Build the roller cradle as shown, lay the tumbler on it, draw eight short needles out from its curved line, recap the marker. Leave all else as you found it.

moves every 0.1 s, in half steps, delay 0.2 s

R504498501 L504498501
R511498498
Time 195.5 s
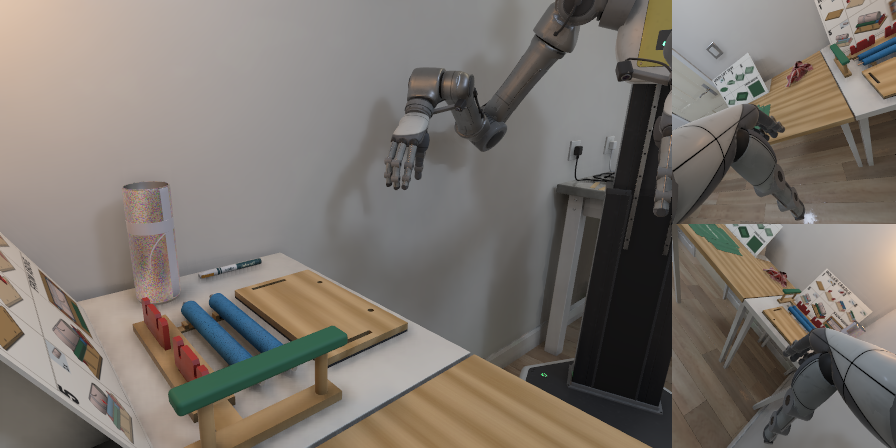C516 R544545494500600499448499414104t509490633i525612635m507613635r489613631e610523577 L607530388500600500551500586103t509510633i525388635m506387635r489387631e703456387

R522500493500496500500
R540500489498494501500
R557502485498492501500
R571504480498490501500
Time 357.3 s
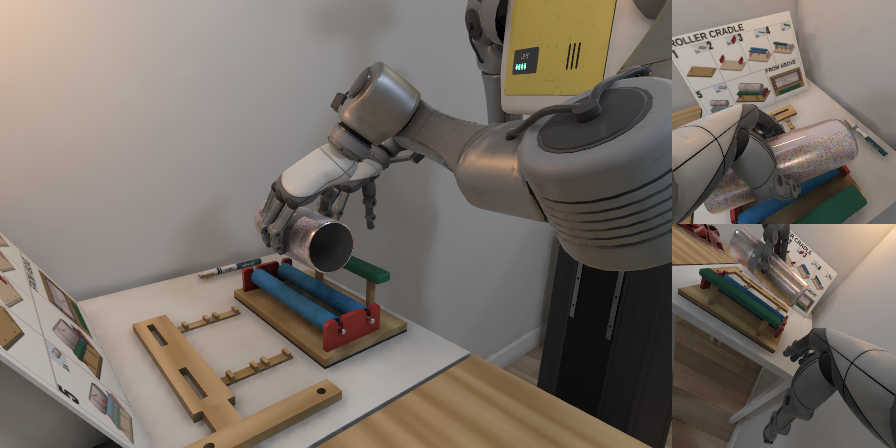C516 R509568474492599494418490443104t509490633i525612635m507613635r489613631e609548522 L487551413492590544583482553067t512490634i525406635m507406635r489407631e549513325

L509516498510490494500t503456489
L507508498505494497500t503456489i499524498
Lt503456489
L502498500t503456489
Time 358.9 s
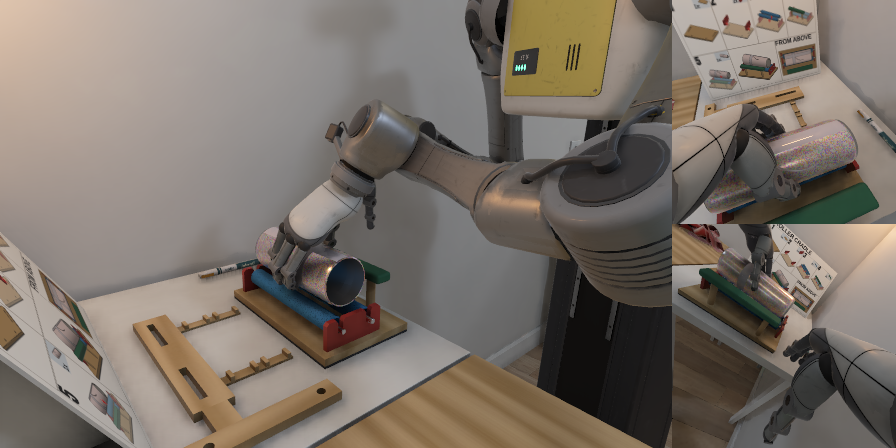C516 R509568474492599494418490443104t509490633i525612635m507613635r489613631e609548522 L488563412492587549575473560067t512490634i526406636m507406635r489406631e555520326

Lt503456489
Lt503456489
Lt503456489
L504498501t503456489
Lt503456489
L502500500t503456489
Lt503456489
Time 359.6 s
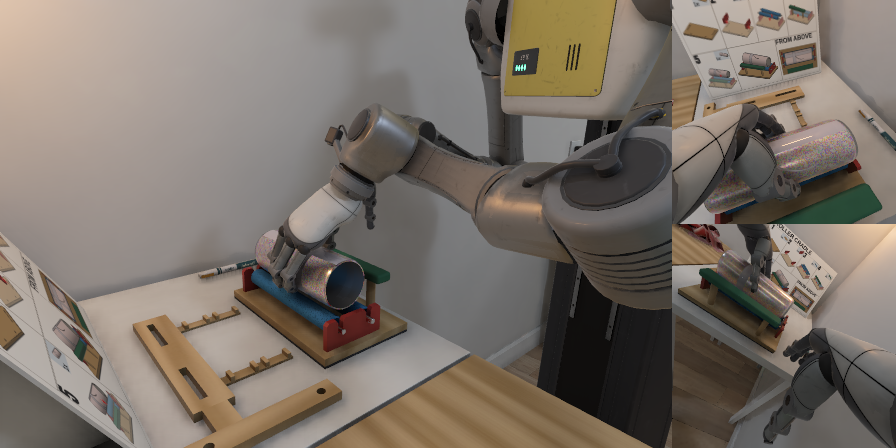C516 R509568474492599494418490443104t509490633i525612635m507613635r489613631e609548522 L488564412492587549575473560067t512490634i526406636m506406635r489406631e556521327

L502500500t503456489
Lt503456489
L502500499t503456489i498524497
Lt503456489
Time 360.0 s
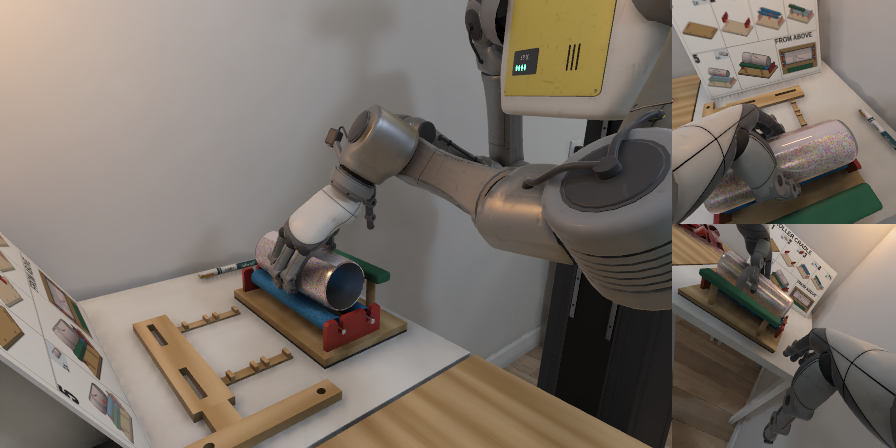C516 R509568474492599494418490443104t509490633i525612635m507613635r489613631e609548522 L488564412492587549575473560067t512490634i526406636m506406635r489406631e556521327

Lt503456489
L502498499t503456489
Lt503456489m500514497
L502500499t503456489
L502500500498500500500t503456489
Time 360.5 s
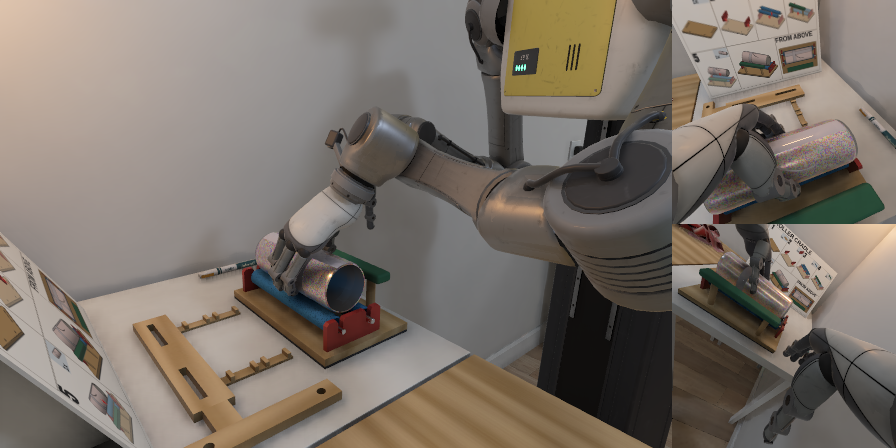C516 R509568474492599494418490443104t509490633i525612635m507613635r489613631e609548522 L488565412492587549575473560067t512490634i525406635m506406635r489407631e556521327

Lt503456490
L502500500t503456490
Lt503456490
L502496500t503456490
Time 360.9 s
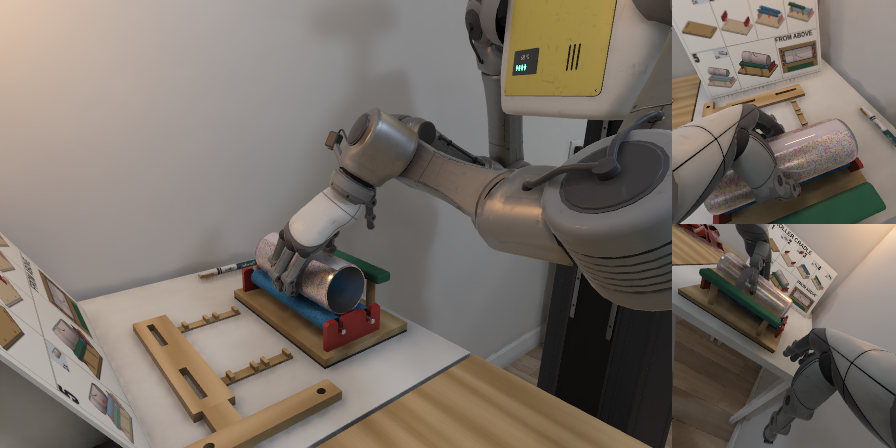C516 R509568474492599494418490443104t509490633i525612635m507613635r489613631e609548522 L488565412492587548575474561067t512490634i525406635m506406635r489407631e556521327

Lt503456490
Lt503456490
Lt503456489
Lt502456489
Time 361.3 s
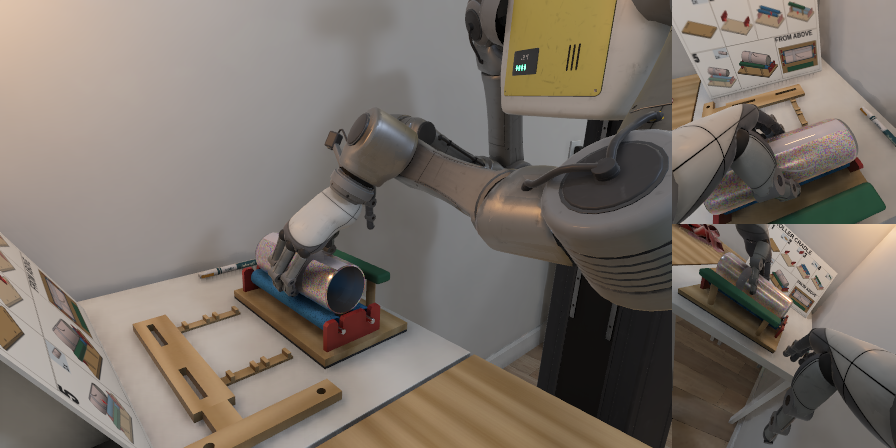C516 R509568474492599494418490443104t509490633i525612635m507613635r489613631e609548522 L488565412492587548575473561067t512490634i525406635m506406635r489407631e556521327

Lt502456490
Lt502456490
L502498499t502456490
L502500499t502456489
Lt502456489
L502500500t502456489
Lt502456490
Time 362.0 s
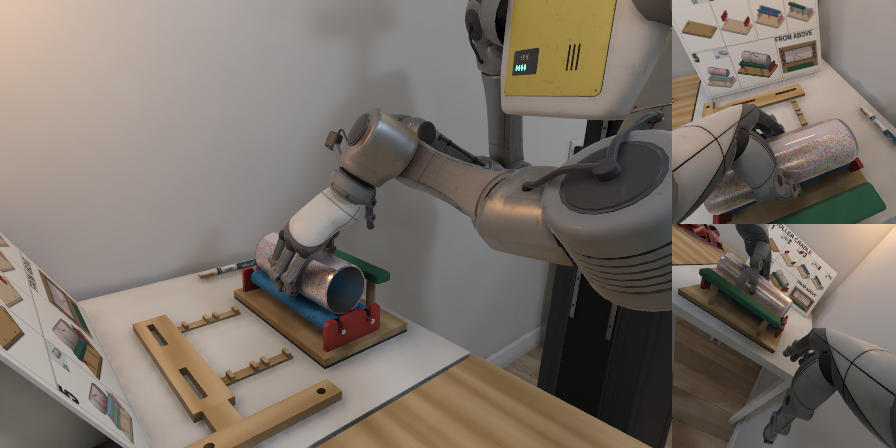C516 R509568474492599494418490443104t509490633i525612635m507613635r489613631e609548522 L488565412492587548575473561067t512490634i525406635m506406635r489407631e556521327

Lt502456489
Lt502456489
Lt502456489
Lt502456489
Lt502456489
Lt502456489
Lt502456489m500514498
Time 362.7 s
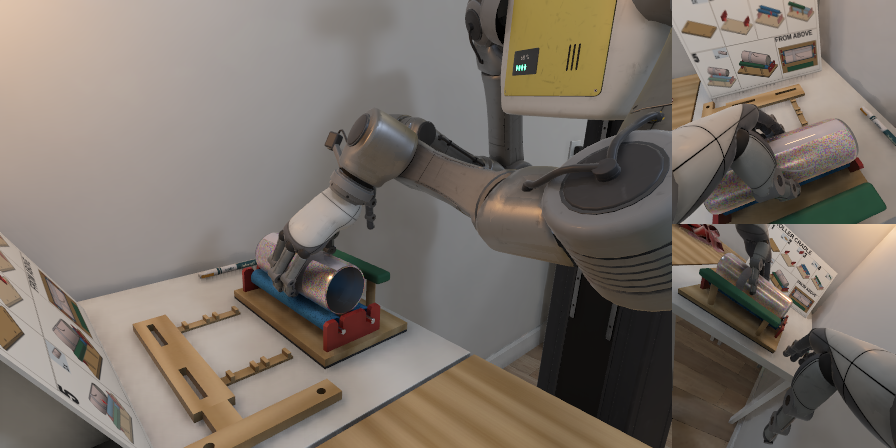C516 R509568474492599494418490443104t509490633i525612635m507613635r489613631e609548522 L488565412492587548575473561067t512490634i525406635m507406635r489407631e556521327

L502496500t502456489
Lt502456490
Lt502456490
Lt502456490
Lt502458491i498522498
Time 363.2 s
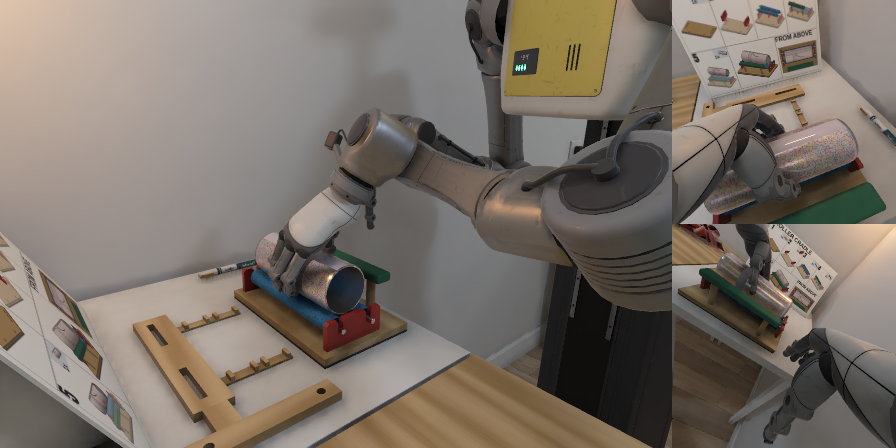C516 R509568474492599494418490443104t509490633i525612635m507613635r489613631e609548522 L488565412492587548575473561067t512490634i525406635m507406635r489407631e556522327

L502500500t500479498i499511500m500507499r500503500
Lt500501500i501500500m500500501r500499500
Li500499500m500499500
Lm500499500r500499500
Lt500499500i500499500r500499500
Lt500501500i500499500m500499500r500498500
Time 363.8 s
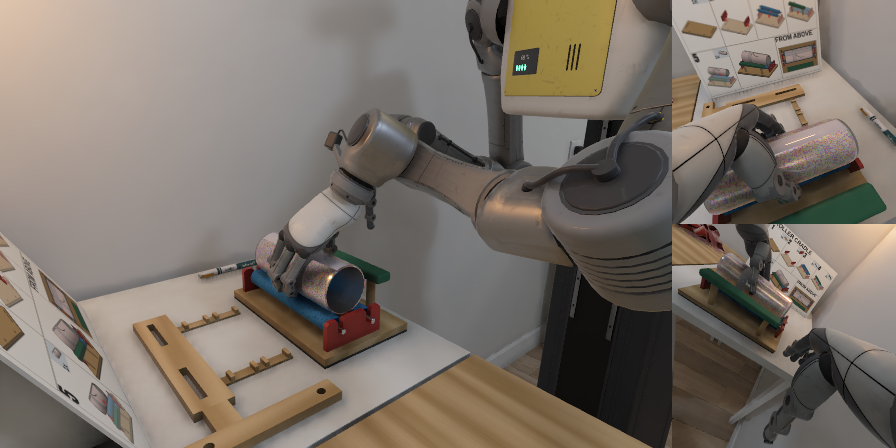C516 R509568474492599494418490443104t509490633i525612635m507613635r489613631e609548522 L488565412492587548575473561071t512493634i525404635m507405635r489405631e556522327

L502498499t499504500i500495500m500495500r500495500
Lt499508499i500492500m500490500r500492500
Lt499509500i500490500m500489500r500490500
L502498500
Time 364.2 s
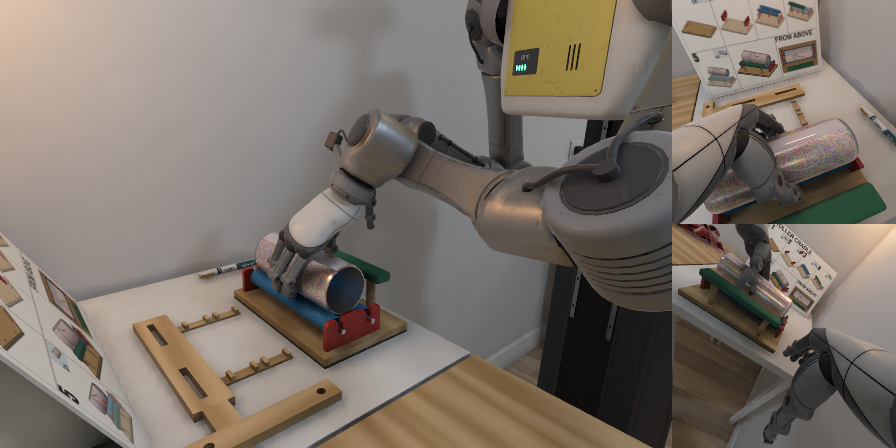C516 R509568474492599494418490443104t509490633i525612635m507613635r489613631e609548522 L488565412492587548575473561078t511495634i525401635m507401635r489401631e556522327

Lt500502500i500498500m500498500r500497500
Li500501500m500501500r500501500
Li500502500m500502500r500502500
Li500503500m500503500r500502500
Lm500503500
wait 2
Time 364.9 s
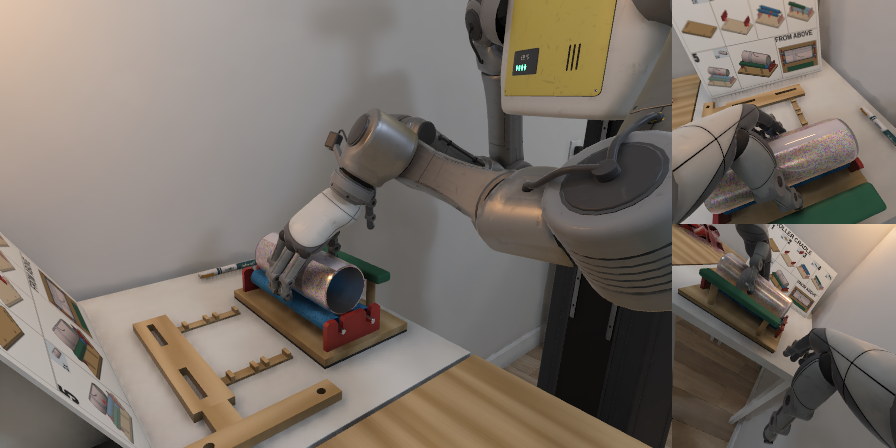C516 R509568474492599494418490443104t509490633i525612635m507613635r489613631e609548522 L488565412492587548575473561090t510502633i525396635m507395635r489395631e556522327

L500496498
L499492498
L497486495
L495478495
L492474492
L488474489
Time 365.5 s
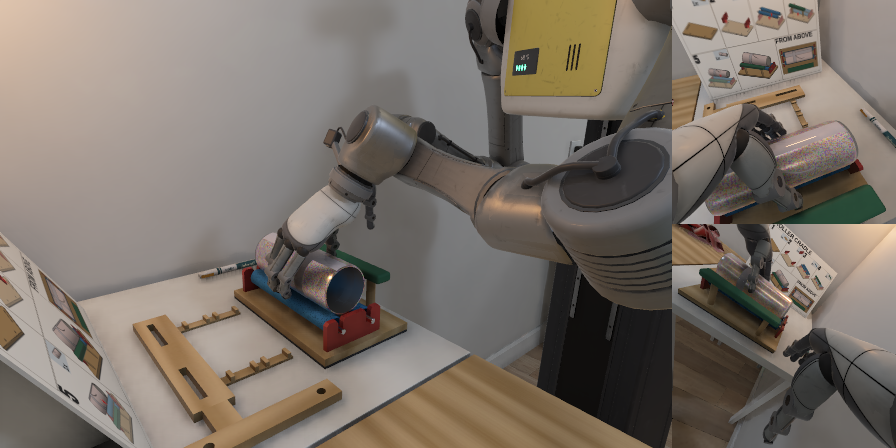C516 R509568474492599494418490443104t509490633i525612635m507613635r489613631e609548522 L488564411492587548575473561089t510502633i525396635m507396635r489395631e556521327

L486476488
L485478486
L485482484
L483490484e493482488
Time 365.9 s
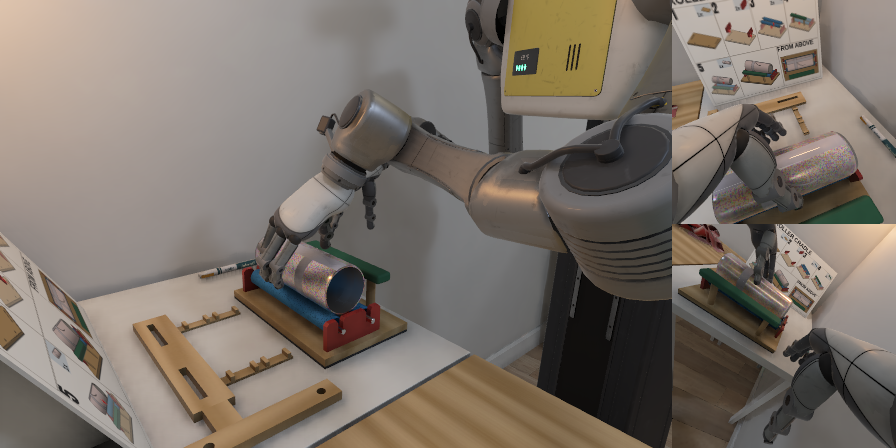C516 R509568474492599494418490443104t509490633i525612635m507613635r489613631e609548522 L485559409492587548575473561089t510502633i525396635m507396635r489395631e554518325

L484494488
L488494491
L494496492
hold
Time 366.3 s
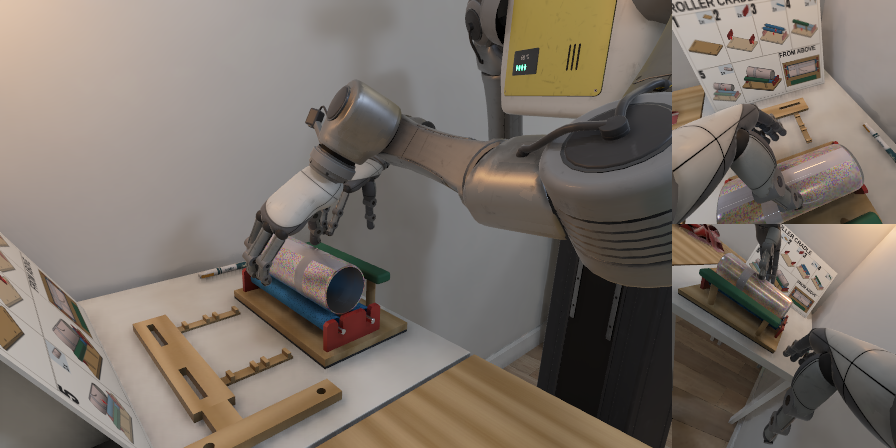C516 R509568474492599494418490443104t509490633i525612635m507613635r489613631e609548522 L481556406492587548575473560089t510502633i525396635m507396635r489395631e552515323

hold
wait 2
L502500500
L500502500
L500502498
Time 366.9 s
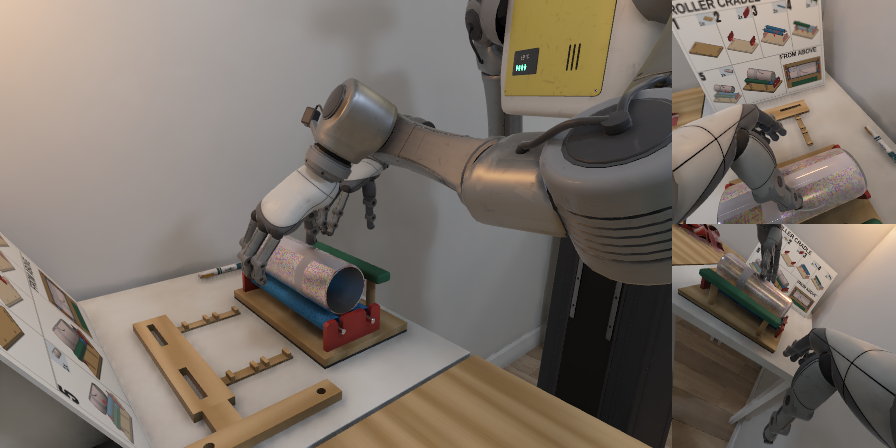C516 R509568474492599494418490443104t509490633i525612635m507613635r489613631e609548522 L480556405492587548575473561089t510502633i525396635m507396635r489395631e552514323

L502502499
L502502500
L502502500
L502502500t500499501
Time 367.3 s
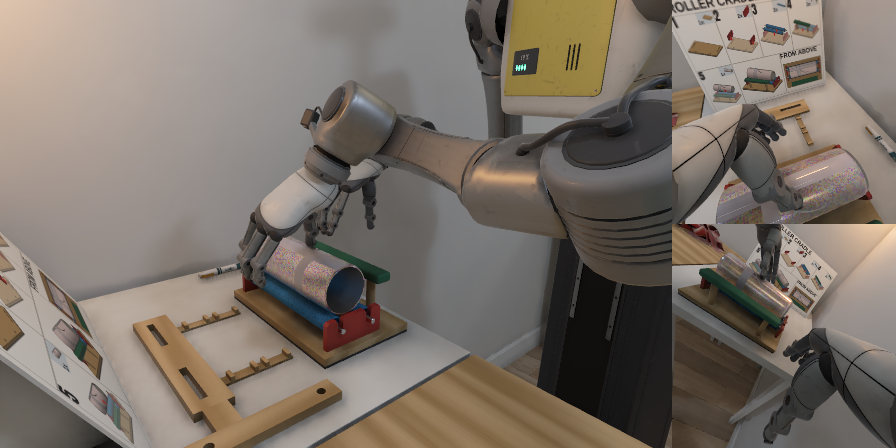C516 R509568474492599494418490443104t509490633i525612635m507613635r489613631e609548522 L480557405492587548575473561089t510502633i525396635m507396635r489395631e552515323

L502498500
hold
Lt500498500
Lt500498500
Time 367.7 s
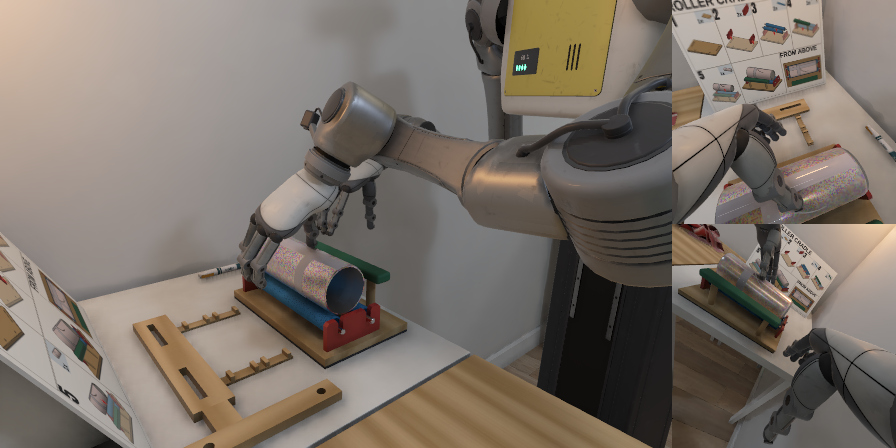C516 R509568474492599494418490443104t509490633i525612635m507613635r489613631e609548522 L480557405492587548575473561090t510503634i525396635m507396635r489395631e552515323

hold
Lt500498500
hold
Lt500498500
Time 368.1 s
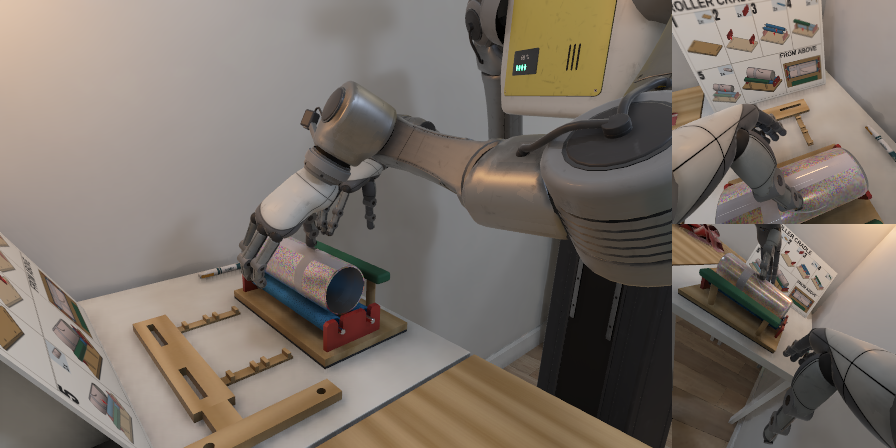C516 R509568474492599494418490443104t509490633i525612635m507613635r489613631e609548522 L480557405492587548575473561090t510502634i525396635m507396635r489395631e552515323

hold
L499500498t500497501
L497500495
L495498495
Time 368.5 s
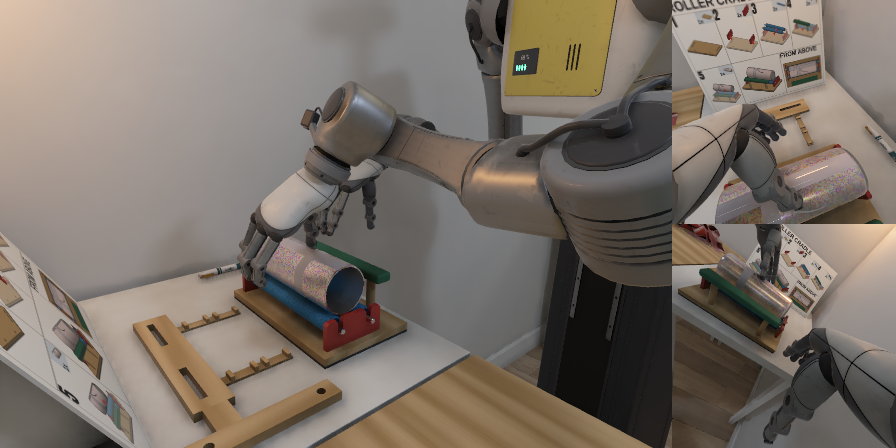C516 R509568474492599494418490443104t509490633i525612635m507613635r489613631e609548522 L480557405492587548575473561089t510502633i525396635m507396635r489395631e552515323

L495498495
L495500495
L495502495t501496500
L497500495t501495500
